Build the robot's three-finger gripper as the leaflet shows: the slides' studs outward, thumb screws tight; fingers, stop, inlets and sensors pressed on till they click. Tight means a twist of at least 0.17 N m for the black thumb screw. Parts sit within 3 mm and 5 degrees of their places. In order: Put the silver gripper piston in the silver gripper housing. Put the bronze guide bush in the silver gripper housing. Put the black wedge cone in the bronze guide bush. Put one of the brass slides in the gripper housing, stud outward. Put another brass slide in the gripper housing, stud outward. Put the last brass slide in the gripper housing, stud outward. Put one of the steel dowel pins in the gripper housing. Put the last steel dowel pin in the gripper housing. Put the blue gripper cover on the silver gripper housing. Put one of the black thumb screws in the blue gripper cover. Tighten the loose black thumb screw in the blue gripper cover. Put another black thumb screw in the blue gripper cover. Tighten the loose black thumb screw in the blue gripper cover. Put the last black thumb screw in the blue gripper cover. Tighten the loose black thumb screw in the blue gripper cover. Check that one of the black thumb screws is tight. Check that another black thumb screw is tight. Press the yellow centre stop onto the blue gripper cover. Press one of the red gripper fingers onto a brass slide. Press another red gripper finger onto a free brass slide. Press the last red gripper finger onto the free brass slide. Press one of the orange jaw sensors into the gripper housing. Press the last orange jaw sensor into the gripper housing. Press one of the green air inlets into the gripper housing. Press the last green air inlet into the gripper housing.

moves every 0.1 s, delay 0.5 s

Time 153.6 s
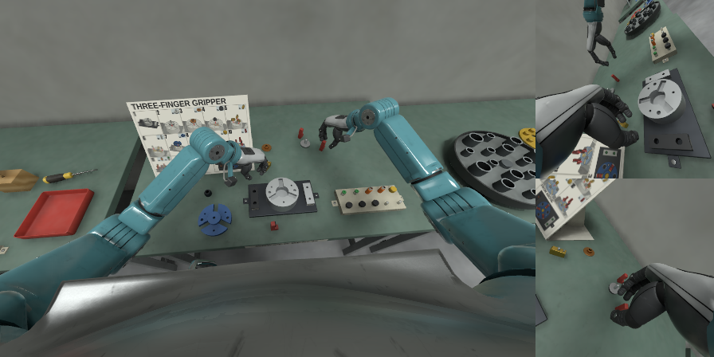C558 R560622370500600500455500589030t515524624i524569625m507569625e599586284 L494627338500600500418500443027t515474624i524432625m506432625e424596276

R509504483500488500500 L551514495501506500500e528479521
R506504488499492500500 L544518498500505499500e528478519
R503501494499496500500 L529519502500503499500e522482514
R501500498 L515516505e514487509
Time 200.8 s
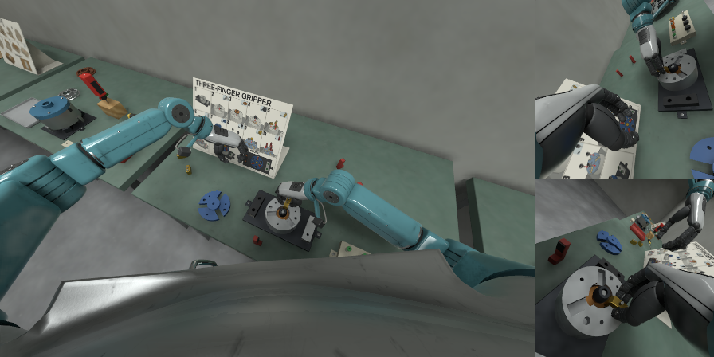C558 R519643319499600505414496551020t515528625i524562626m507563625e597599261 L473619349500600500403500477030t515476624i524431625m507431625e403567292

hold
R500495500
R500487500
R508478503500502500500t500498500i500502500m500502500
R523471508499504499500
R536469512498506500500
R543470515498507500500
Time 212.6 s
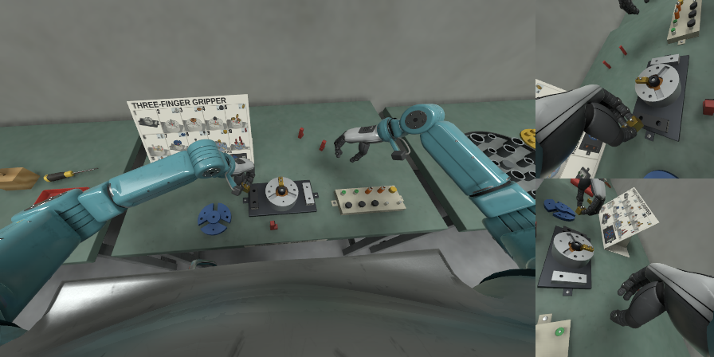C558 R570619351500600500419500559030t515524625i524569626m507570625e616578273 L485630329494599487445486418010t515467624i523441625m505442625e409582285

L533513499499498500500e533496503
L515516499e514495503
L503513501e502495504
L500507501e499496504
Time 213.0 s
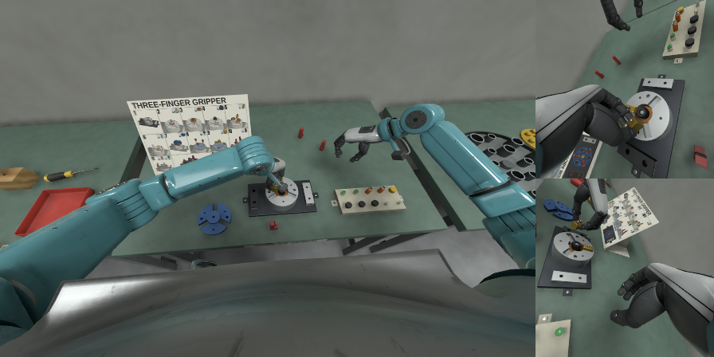C558 R570619351500600500419500559030t515524625i524569626m507570625e616578273 L509630330491598483449481416011t514468624i523442625m506442625e432584292

L500503500e498496504
Le499495504
hold
L499500500
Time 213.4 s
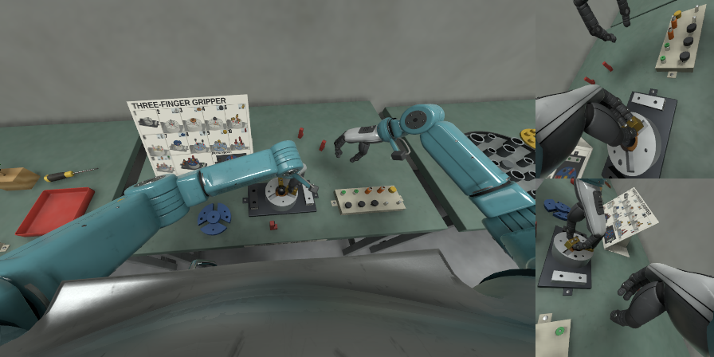C558 R569619351500600500419500559030t515524625i524569626m507570625e615578273 L524636329491598481451479415011t514468624i523442625m506442625e447582294

hold
hold
hold
L500502500500498500500
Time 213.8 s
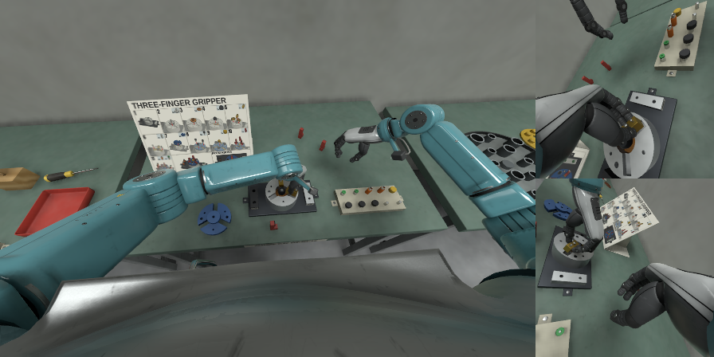C558 R569619351500600500419500559030t515524625i524569626m507570625e616578273 L524638329491598481451479415011t514468624i523442625m506442625e446580295

L500505499500496500500e502498502
L500506499e501496504
L500505500e501495504
L500503501
L500502501
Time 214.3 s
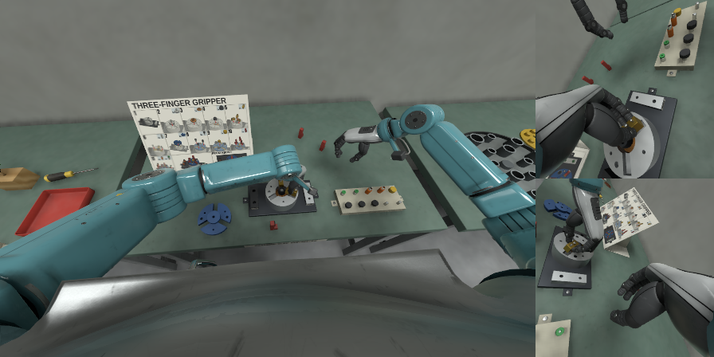C558 R570619351500600500419500559030t515524625i524569626m507570625e616578273 L524638329491598481451479415011t514468624i523442625m506442625e446580295

L500501501
L501501502
hold
L501501502
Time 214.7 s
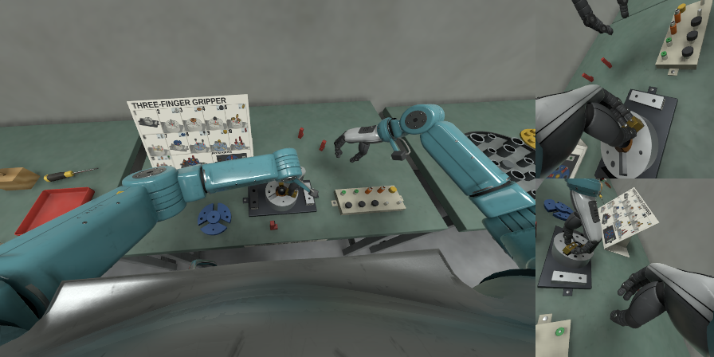C558 R570619351500600500419500559030t515524625i524569626m507570625e616578273 L524640329492598481454479414011t514468624i523442625m506442625e446579296

L500501500504499498500e496507495
L498501498509499496500
L497502496513500494500
L497503495513500493500
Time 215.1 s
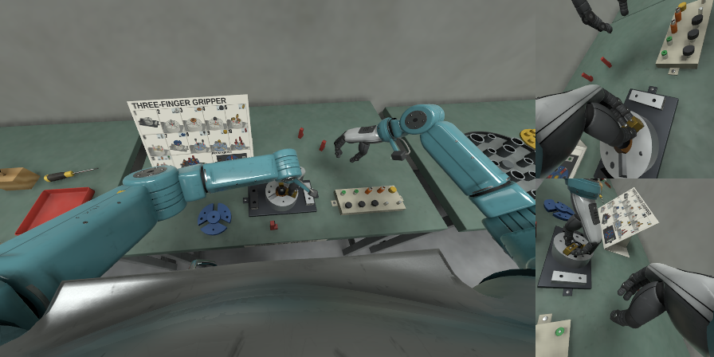C558 R570619351500600500419500559030t515524625i524569626m507570625e616578273 L524641330492598481454479414011t514468624i523442625m506442625e447579296

L498503496509500495500
L499503497
hold
L500501499
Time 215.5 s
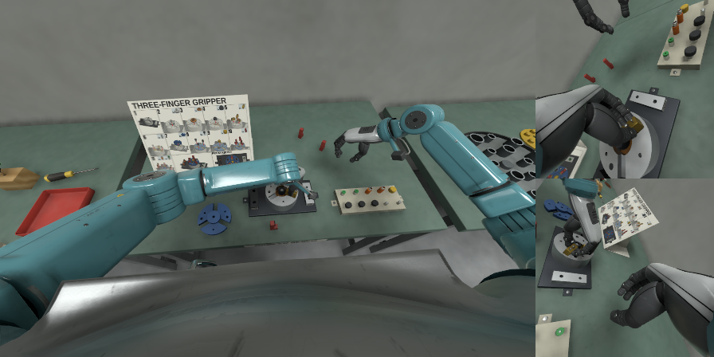C558 R570619351500600500419500559030t515524625i524569626m507570625e616578273 L524641330495599487454486412011t514468624i523442625m506442625e445581295

hold
hold
hold
L500501500t501490497i499505498m500505498
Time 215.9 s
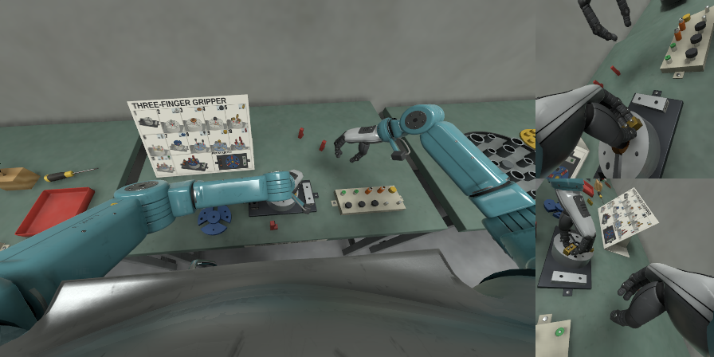C558 R570619351500600500419500559030t515524625i524569626m507570625e616578273 L524642329502600500454500411011t514468624i523442625m506442625e440585292

Lt501500500i500501500m500501500
Lt500501500i500499500m500499500
Lt500501500i500498500m500498500
Lt500502500i500498500m500498500
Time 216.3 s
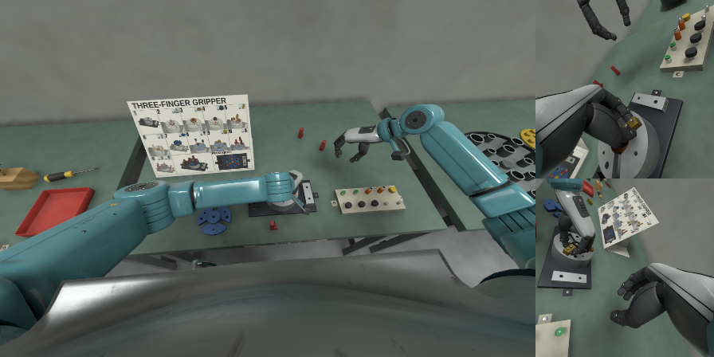C558 R570619351500600500419500559030t515524625i524569626m507570625e616578273 L524643328502600500454500411011t514468624i523442625m506442625e440585292

L500499500t500502500i500497500m500497500
Lt500506500i500493500m500493500
Lt500503500
hold
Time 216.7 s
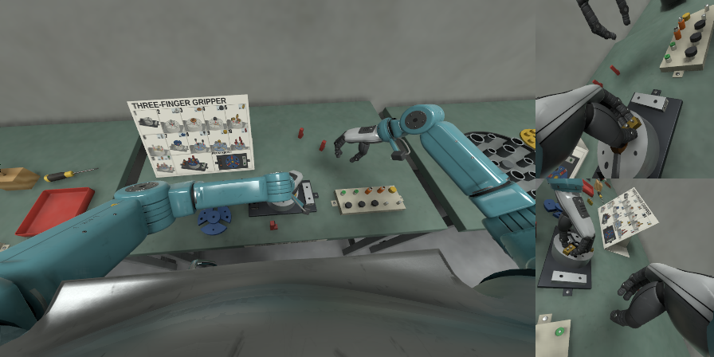C558 R570619351500600500419500559030t515524625i524569626m507570625e616578273 L523643329502600499454500411014t515470624i523441626m506441626e440585292

hold
hold
hold
L500495500t501500500
